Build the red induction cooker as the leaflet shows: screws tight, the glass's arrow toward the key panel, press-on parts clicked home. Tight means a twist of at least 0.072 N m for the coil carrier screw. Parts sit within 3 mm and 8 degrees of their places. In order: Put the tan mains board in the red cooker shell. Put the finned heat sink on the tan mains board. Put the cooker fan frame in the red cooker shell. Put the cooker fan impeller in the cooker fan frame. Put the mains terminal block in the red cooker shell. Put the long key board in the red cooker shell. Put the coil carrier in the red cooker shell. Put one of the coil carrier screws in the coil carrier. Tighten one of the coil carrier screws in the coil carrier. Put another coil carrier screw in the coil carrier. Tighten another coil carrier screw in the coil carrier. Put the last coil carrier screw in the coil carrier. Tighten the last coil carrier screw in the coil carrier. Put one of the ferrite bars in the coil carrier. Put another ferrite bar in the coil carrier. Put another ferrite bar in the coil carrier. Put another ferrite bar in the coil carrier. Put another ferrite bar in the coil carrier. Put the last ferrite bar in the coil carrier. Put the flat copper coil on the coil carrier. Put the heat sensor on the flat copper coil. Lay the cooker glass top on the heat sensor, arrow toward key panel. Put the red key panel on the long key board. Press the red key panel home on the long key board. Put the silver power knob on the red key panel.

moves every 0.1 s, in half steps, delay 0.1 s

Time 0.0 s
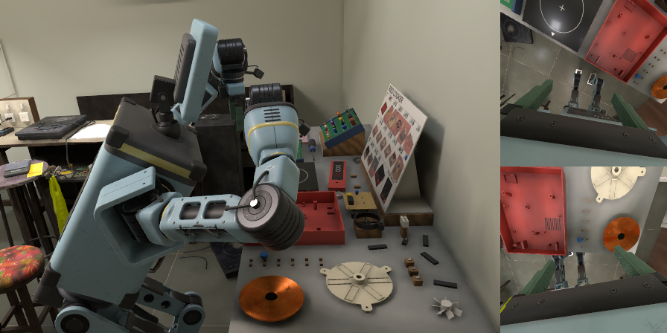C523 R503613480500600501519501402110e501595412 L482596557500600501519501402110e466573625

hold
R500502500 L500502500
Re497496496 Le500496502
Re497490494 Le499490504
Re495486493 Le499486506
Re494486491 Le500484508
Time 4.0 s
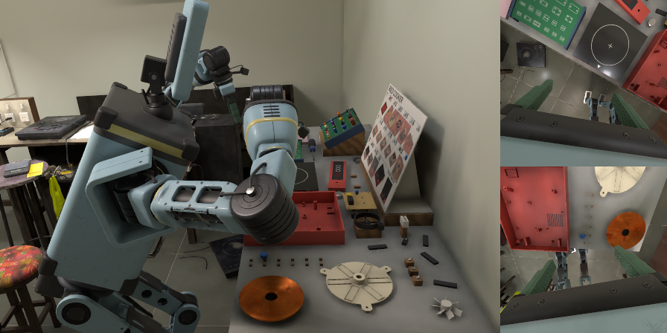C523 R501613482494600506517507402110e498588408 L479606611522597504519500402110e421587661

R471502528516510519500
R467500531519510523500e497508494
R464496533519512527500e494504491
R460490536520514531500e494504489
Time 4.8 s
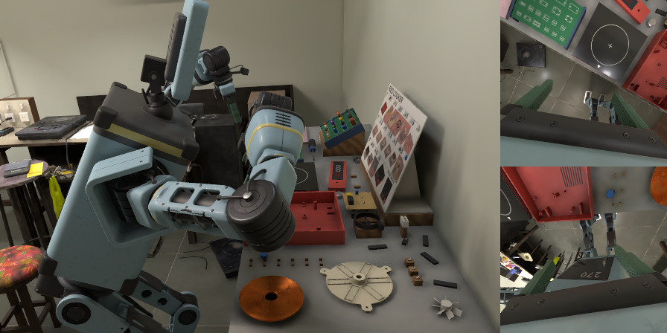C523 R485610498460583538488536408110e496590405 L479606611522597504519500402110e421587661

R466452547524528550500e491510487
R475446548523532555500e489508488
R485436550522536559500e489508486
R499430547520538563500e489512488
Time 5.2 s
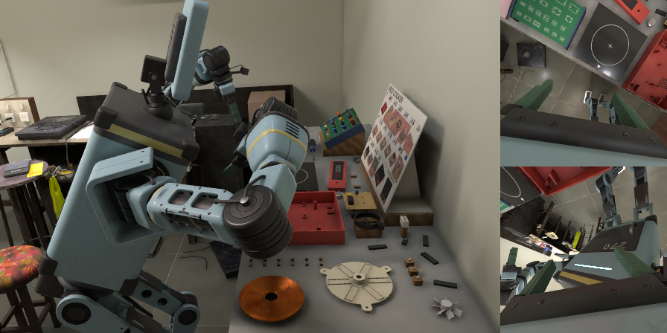C523 R479599508444556561453540421110e494592402 L479606611522597504519500402110e422587661

R515426544519540568500e491514485
R532426541518542570500e489510484
R550428535516544572500e489508486
R567434530515546577500e486512482
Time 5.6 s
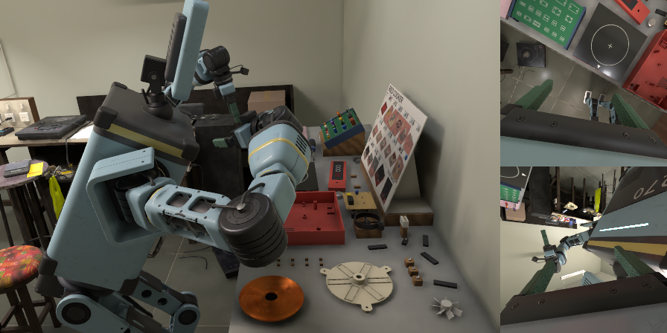C523 R483583517447518583418515445110e492594399 L479606611522597504519500402110e421587661

R586444522512546581500e486512482
R602458513510548584500e487510486
R616474502508548586500e487512486
R623494493507548588500e484510483
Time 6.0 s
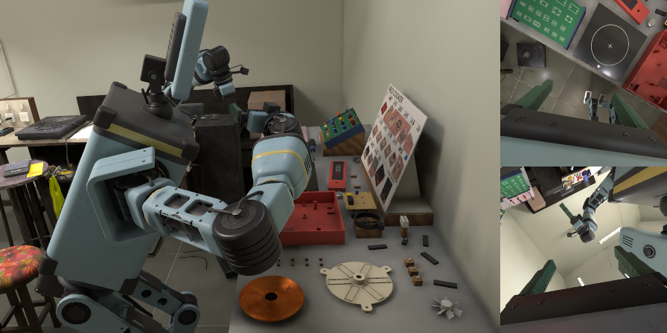C523 R502572521478487597410464475110e489596396 L479606611522597504519500402110e422588661

R627508484505550591500
R623522472505548591500
R613530464508546592500
R598528457509544590500
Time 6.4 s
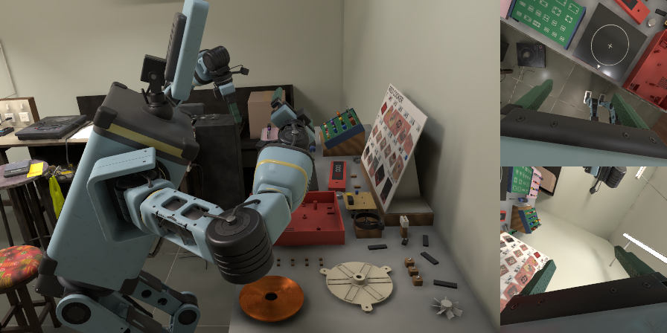C523 R529575517523483596448414497110e486597394 L479606611522597504519500402110e421587661

R582524452514542591500
R567524448517542588500
R553524445519542586500
R536528444520542584500
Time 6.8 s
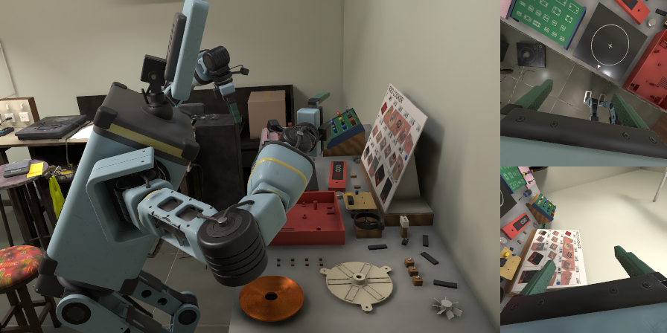C523 R546581506557501582512401493110e484595392 L479606611522597504519500402110e421587661

R524532442522542581500e489482494 Le500500500
R511536443519542578500e488482492
R499540441518544574500e489484494
R487542441518544570500e489484496
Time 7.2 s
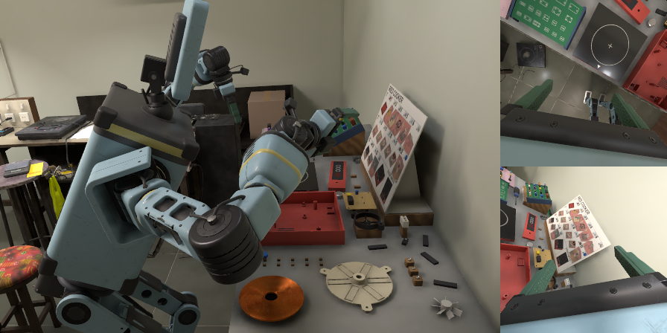C523 R550588494571529564560427467110e481592390 L479606611522597504519500402110e421587661

R477542443515544566500
R467540445512542563500
R459540447509542559500
R453534448507540556500
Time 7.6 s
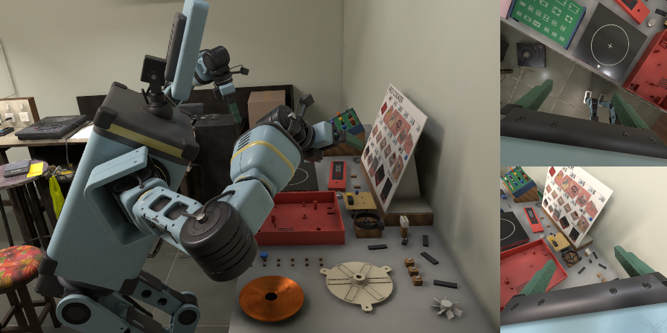C523 R544597482567557547571466439110e479590388 L479606611522597504519500402110e421587661

R450530451504540550500
R446526453501538547500
R445522456498536543500
R445516458497534537500
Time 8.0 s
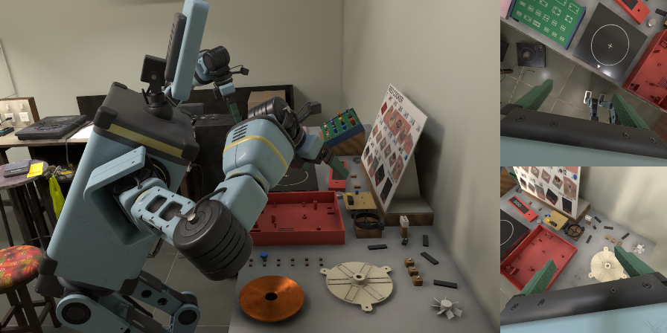C523 R533603471553579531558492419110e477588388 L479606611522597504519500402110e421587661

R447512459496532533500
R450510461495528529500
R454508464493526528500e491490496
R457504468492522524500
